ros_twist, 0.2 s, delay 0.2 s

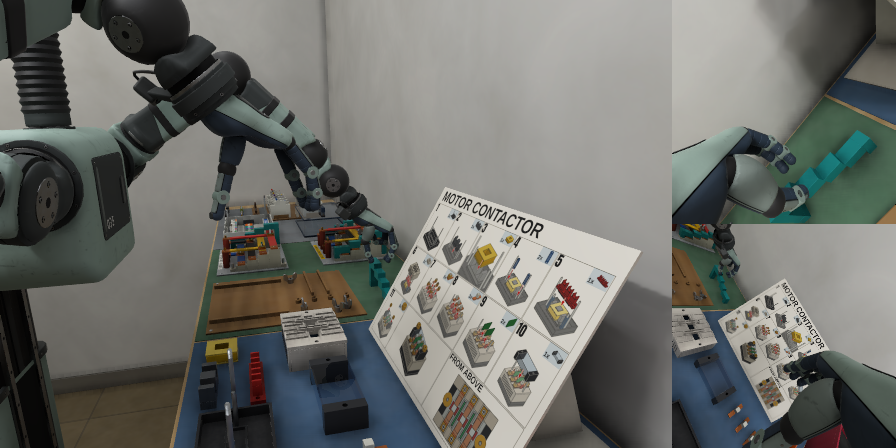R 369 -295 304, -1 0 -100, 95 30 0, 81, tips 13 -10 103, 18 89 104, 3 90 105, -11 90 102. L 615 156 83, -1 0 -100, -100 -2 1, 24, tips 13 -21 104, 20 -57 105, 5 -57 105, -8 -34 55. Base. Camera 367 -780 394, 16 96 -23, 98 -17 -4

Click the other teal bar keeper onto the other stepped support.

right_twist: {linear: {x: 0.000, y: 0.000, z: 0.000}, angular: {x: 0.00, y: 0.00, z: 0.00}}
right_gripper: {position: 0.081}
right_thumb: {thumb_x: 0.000, thumb_y: 0.000, thumb_z: 0.000}
right_index: {index_x: 0.000, index_y: 0.000, index_z: 0.000}
right_middle: {middle_x: 0.000, middle_y: 0.000, middle_z: 0.000}
right_ring: {ring_x: 0.000, ring_y: 0.000, ring_z: 0.000}
left_twist: {linear: {x: 0.003, y: 0.000, z: -0.098}, angular: {x: 0.01, y: -0.04, z: 0.00}}
left_gripper: {position: 0.027}
left_thumb: {thumb_x: 0.000, thumb_y: 0.011, thumb_z: 0.000}
left_index: {index_x: 0.002, index_y: -0.010, index_z: 0.000}
left_middle: {middle_x: 0.000, middle_y: -0.010, middle_z: 0.000}
left_ring: {ring_x: 0.000, ring_y: 0.000, ring_z: 0.000}
cmd_vel: {linear: {x: 0.000, y: 0.000}, angular: {z: 0.00}}
